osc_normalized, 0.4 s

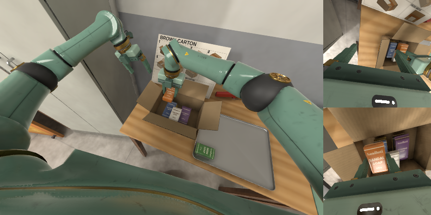R 513 69 149, -1 0 -100, -14 -99 0, 49. L 562 239 216, 9 -36 -93, -18 -92 34, 110. Base. Camera 134 18 582, 54 14 -83, 25 -97 0

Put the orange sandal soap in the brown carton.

[-0.011, 0.003, -0.386, 0.000, -0.005, -0.002, -0.15, 0.000, 0.000, 0.000, 0.000, 0.000, 0.000, -1.00, 0.000, 0.000, 0.000]
